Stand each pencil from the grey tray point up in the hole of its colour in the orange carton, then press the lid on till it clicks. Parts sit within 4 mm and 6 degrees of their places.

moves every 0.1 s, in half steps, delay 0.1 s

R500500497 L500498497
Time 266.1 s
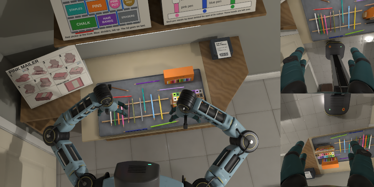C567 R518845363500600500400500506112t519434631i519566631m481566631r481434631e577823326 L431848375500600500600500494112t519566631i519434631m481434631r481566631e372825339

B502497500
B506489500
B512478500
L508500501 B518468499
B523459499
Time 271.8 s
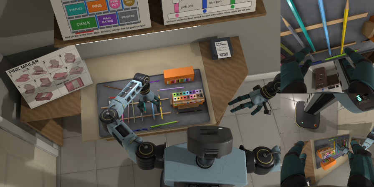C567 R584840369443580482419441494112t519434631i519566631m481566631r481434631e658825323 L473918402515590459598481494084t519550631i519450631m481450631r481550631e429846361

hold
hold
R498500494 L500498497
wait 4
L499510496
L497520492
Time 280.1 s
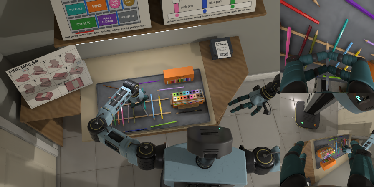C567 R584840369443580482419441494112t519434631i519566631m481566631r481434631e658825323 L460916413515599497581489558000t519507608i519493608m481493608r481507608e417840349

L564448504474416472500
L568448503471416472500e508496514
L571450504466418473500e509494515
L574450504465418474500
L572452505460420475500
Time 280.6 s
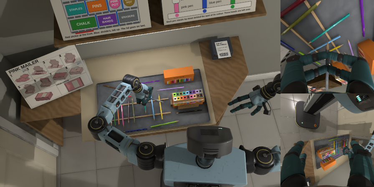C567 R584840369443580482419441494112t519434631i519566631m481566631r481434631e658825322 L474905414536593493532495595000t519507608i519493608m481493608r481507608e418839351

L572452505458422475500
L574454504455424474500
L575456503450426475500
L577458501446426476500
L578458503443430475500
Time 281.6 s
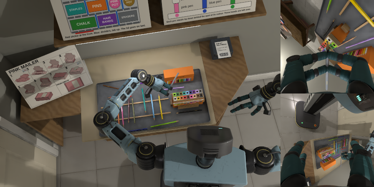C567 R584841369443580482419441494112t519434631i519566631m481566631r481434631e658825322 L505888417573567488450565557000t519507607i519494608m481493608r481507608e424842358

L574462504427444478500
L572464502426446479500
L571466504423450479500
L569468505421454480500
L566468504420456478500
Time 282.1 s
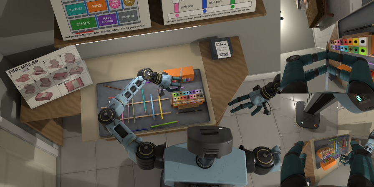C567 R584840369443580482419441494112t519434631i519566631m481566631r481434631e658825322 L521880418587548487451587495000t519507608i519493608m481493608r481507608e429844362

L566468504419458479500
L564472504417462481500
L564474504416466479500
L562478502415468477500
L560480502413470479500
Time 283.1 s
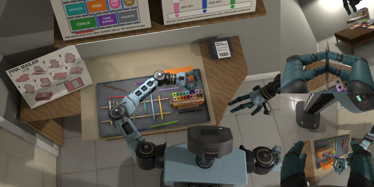C567 R584841369443580482419441494112t519434631i519566631m481566631r481434631e658825322 L545871420600507494492522403000t519507608i519493608m481493608r481507608e440852367

L520516497453492488500
L513520497471496492500
hold
hold
hold
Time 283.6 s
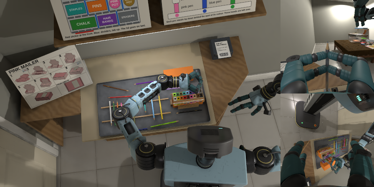C567 R584841369443580482419441494112t519434631i519566631m481566631r481434631e658825322 L548874420600500496496500400000t519507608i519493608m481493608r481507608e443856367

hold
L498510497
L496518498
L496522498
L499520498
L499520498
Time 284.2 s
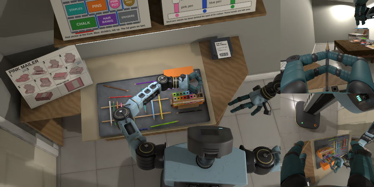C567 R584841369443580482419441494112t519434631i519566631m481566631r481434631e658825322 L548877420600500496496500400000t519507608i519493608m481493608r481507608e444857367

L499522498
L499530498
L499540498
L500552497
L500560497500498503500
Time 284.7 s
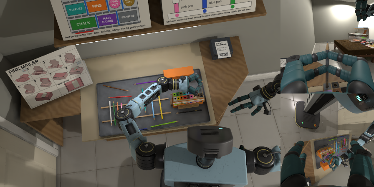C567 R584841369443580482419441494112t519434631i519566631m481566631r481434631e658825322 L548883420600500496496500400000t519507608i519493608m481493608r481507608e446860366

L500546497
hold
L498510497500500500500
hold
hold
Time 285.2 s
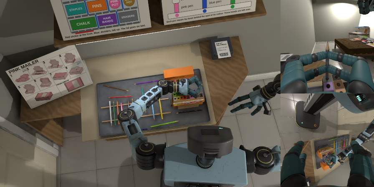C567 R584841369443580482419441494112t519434631i519566631m481566631r481434631e658825322 L548890420600501497497500400000t519507608i519493608m481493608r481507608e448862366

hold
Lt500498499i500504497m500504496r500496497
Lt500501500i500499500m500500501r500501500
Lt500502500i500498500m500498500r500502500
Lt500503500i500497500m500497500r500503500
Li500496500m500496500r500503500
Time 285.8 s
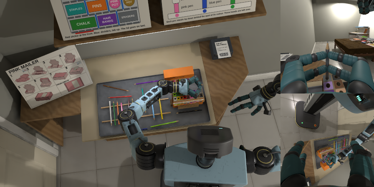C567 R584841369443580482419441494112t519434631i519566631m481566631r481434631e658825322 L548890420600501497497500400000t519509608i519492608m481492608r481508608e448863366

Lt500502501i500497501
Lr500502501
Lt500501501i500499501
Lm500499501
L494498499t500501500i500499500
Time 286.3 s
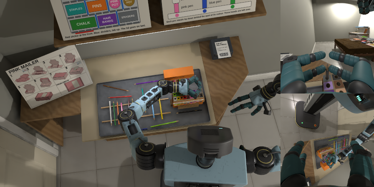C567 R584841369443580482419441494112t519434631i519566631m481566631r481434631e658825322 L548890420600501497497500400006t519511609i519489609m481489608r481511609e448862366

L487494500i500499500
L474486500
L466470498
L462448496
L465422497
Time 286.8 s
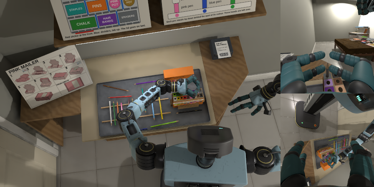C567 R584841369443580482419441494112t519434631i519566631m481566631r481434631e658825322 L544888420600501497497500400008t519512609i519488609m481488609r481512609e444860365

L469400496
L478404497
L486436498
L493468498
hold
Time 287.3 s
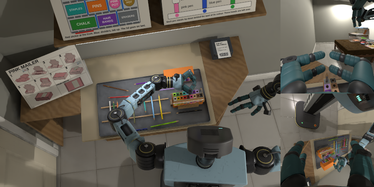C567 R584841369443580482419441494112t519434631i519566631m481566631r481434631e658825322 L540872420600501497497500400008t519512609i519488609m481488609r481512609e437853364

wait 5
L498500497
hold
hold
hold
L500492497513508500500t500506500i500494500m500494500r500506500
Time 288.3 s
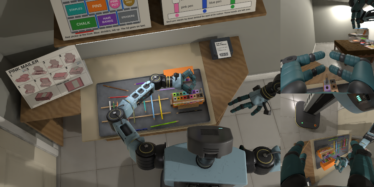C567 R584841369443580482419441494112t519434631i519566631m481566631r481434631e658825322 L539871419600501497497500400008t519512609i519488609m481488609r481512609e436853364

L502484493527518502500t500515503i500485503m500484503r500516503
L507478490544530501500t500526514i500472516m500472516r500528516
L511478484556538505500t500531521i500467521m500467521r500533521
L516482478566546504500t500522517
L519486473574550504500i500486508
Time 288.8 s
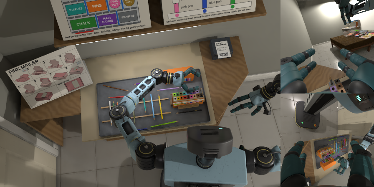C567 R584841369443580482419441494112t519434631i519566631m481566631r481434631e658825322 L541868417597506478477529407075t519546629i519455628m481455629r481545628e442850369

L523492467576552504500t500504503
L524498466578552506500t500502500
L525504463578552506500
L524510462578552506500
L524518462578552506500
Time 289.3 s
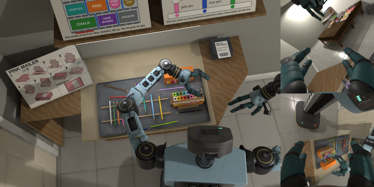C567 R584841369443580482419441494112t519434631i519566631m481566631r481434631e658825322 L545869410583529453448569449084t519550631i519450631m481450631r481550631e452845376

L526524462578554506500
L526534462579554507500
L526540462580552506500
L525550460579552505500
L524558459578552506500
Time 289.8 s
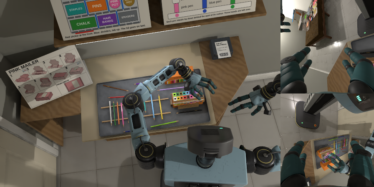C567 R584841369443580482419441494112t519434631i519566631m481566631r481434631e658825322 L551877403563560451437577514084t519550631i519450631m481450631r481550631e458839379

L522568460576552504500
L522576460576550504500
L521586461575550506500
L521594461575550506500
L518604464574548504500
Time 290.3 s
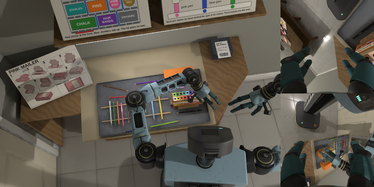C567 R584841369443580482419441494112t519434631i519566631m481566631r481434631e658825322 L556894396545584471451551571084t519550631i519450631m481450631r481550631e461838380

L514610466571548504500e520504503
L512610470566544504500
L509602475559538505500
L505588481544528501500
L502572486528518501500
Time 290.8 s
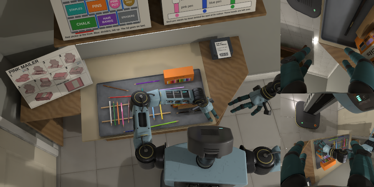C567 R584841369443580482419441494112t519434631i519566631m481566631r481434631e658825322 L558916391538593499476511596084t519550631i519450631m481450631r481550631e466840380

L500546490516510501500
hold
hold
hold
hold
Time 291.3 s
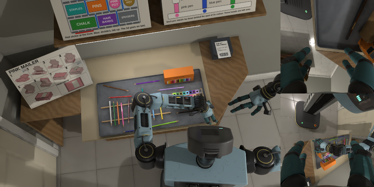C567 R584841369443580482419441494112t519434631i519566631m481566631r481434631e658825323 L559921390537593503480505598084t519550631i519450631m481450631r481550631e467843380

L494512495
L491524495
L491528495
L495524496
L498516497
L496512498
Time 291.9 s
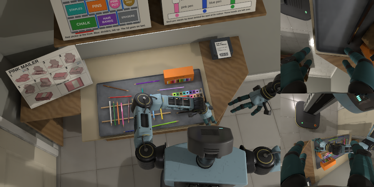C567 R584841369443580482419441494112t519434631i519566631m481566631r481434631e658825322 L558926390537593503480505598084t519550631i519450631m481450631r481550631e467845379

L485506497
L472502496
L460500498
L455500497
L455500497t500500501
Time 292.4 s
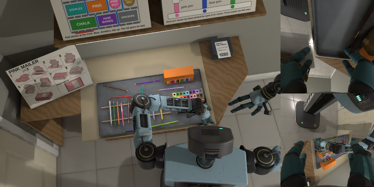C567 R584841369443580482419441494112t519434631i519566631m481566631r481434631e658825323 L554927389537593504480504598084t518550631i519450631m481450631r481550631e462845379

L457500493
L457500493e464488495
L455502494t501500500
L455502494
L455502494
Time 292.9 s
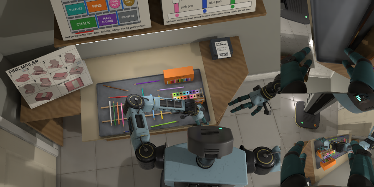C567 R584841369443580482419441494112t519434631i519566631m481566631r481434631e658825323 L545927389538593504480504598084t518550631i519450631m481450631r481550631e455843377

L455500494
L455500494
L455502494
L458500495
L469496496t501499500
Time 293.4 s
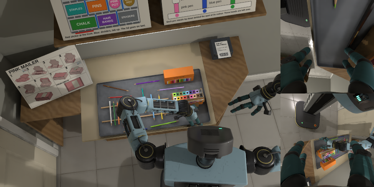C567 R584841369443580482419441494112t519434631i519566631m481566631r481434631e658825323 L536927388538593504480504598084t518550631i519450631m481450631r481550631e447842375

L482488496
L492476496
L496468498
L498474497t499500500
hold
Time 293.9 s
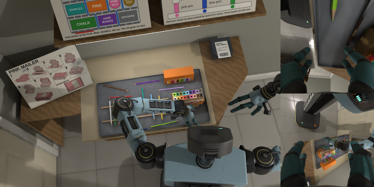C567 R584841369443580482419441494112t519434631i519566631m481566631r481434631e658825323 L533923387537593503480505598083t519550631i519450631m481450631r481550631e444840374

L499494498
hold
hold
L483480498499508496500t500512500i500488500m500489500r500512500e480482493
L464462495500516490500t500515500i500484500m500484500r500516500e455470481
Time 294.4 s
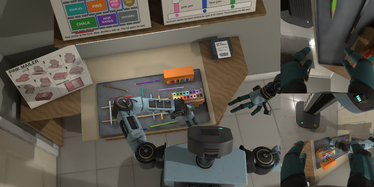C567 R584841369443580482419441494112t519434631i519566631m481566631r481434631e658825323 L533921387538593503481505598088t518552631i519448631m481448631r481552631e443839374

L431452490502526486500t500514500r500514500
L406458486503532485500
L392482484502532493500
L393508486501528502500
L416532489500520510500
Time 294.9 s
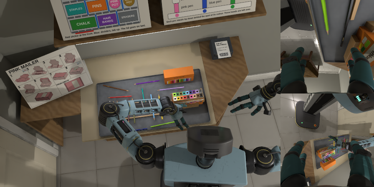C567 R584840369443580482419441494112t519434631i519566631m481566631r481434631e658825322 L516915385544590496500504600112t518566631i519434631m481434631r481566631e427833363

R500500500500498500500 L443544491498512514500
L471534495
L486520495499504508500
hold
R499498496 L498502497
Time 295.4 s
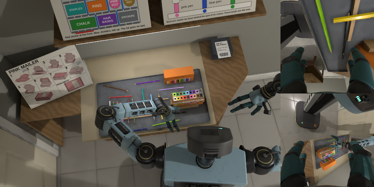C567 R584841369443580481419441493112t519434631i519566631m481566631r481434631e658826323 L508921384537593493506505600112t518566631i519434631m481434631r481566631e425834361

hold
hold
L496510498
L493522498
L494526495
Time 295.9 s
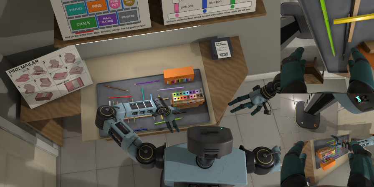C567 R584840369443580481419441493112t519434631i519566631m481566631r481434631e658825323 L508923384537593493506505600112t518566631i519434631m481434631r481566631e426835362

L496520495
L498516497
L498512497
L498506491
L499502483
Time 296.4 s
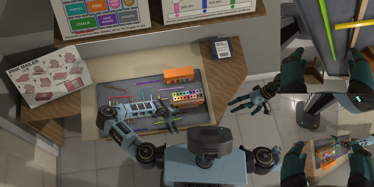C567 R584840369443580481419441493112t519434631i519566631m481566631r481434631e658825323 L507927383537593493506505600112t518566631i519434631m481434631r481566631e426836362

L500500477e499498498
L502500476e500496500
L503498475
L502498473
L503498475
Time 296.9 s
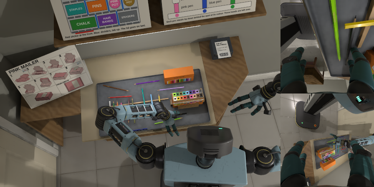C567 R584840369443580481419441493112t519434631i519566631m481566631r481434631e658825323 L508927379537593493506505600112t518567631i519434631m481434631r481566631e425836361

L502498476
L501494484
L498488491
L499476496
L499470496
